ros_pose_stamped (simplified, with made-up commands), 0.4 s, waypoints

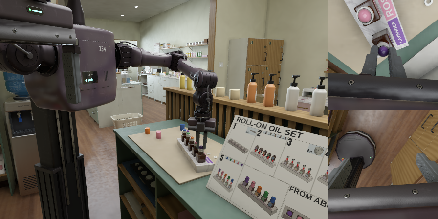R 402 -401 426, 0 0 -100, 0 -100 0, 110. L 441 272 114, 0 0 -100, 99 11 0, 17. Base. Camera 666 -571 478, -42 88 -23, 90 43 -1
right_pose: {position: {x: 0.4021, y: -0.4010, z: 0.4262}, orientation: {x: -1.000, y: 0.000, z: 0.001, w: 0.001}}
right_gripper: {position: 0.1100}
left_pose: {position: {x: 0.4411, y: 0.2716, z: 0.1141}, orientation: {x: -0.666, y: -0.746, z: 0.000, w: 0.000}}
left_gripper: {position: 0.0175}
base: {forward: 0.0000, left: 0.0000, turn_left: 0.000}

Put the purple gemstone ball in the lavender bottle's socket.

right_pose: {position: {x: 0.4025, y: -0.4016, z: 0.4259}, orientation: {x: -1.000, y: 0.000, z: 0.000, w: 0.000}}
left_pose: {position: {x: 0.4412, y: 0.2718, z: 0.1138}, orientation: {x: -0.666, y: -0.746, z: -0.001, w: -0.001}}
left_gripper: {position: 0.0336}
base: {forward: 0.0001, left: -0.0001, turn_left: -0.001}
